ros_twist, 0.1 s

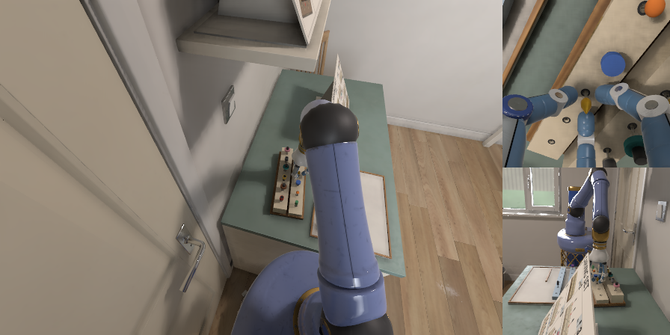R 558 125 62, 2 0 -100, -10 100 -1, 21, tips 0 -18 147, 17 9 147, -17 9 147. Base. Camera 11 172 782, 57 17 -80, 28 -96 0

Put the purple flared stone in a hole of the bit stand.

twist: {linear: {x: -0.003, y: -0.006, z: 0.077}, angular: {x: 0.00, y: 0.00, z: 0.00}}
gripper: {position: 0.022}
thumb: {thumb_x: 0.000, thumb_y: 0.000, thumb_z: 0.000}
index: {index_x: 0.000, index_y: 0.000, index_z: 0.000}
middle: {middle_x: 0.000, middle_y: 0.000, middle_z: 0.000}
cmd_vel: {linear: {x: 0.000, y: 0.000}, angular: {z: 0.00}}
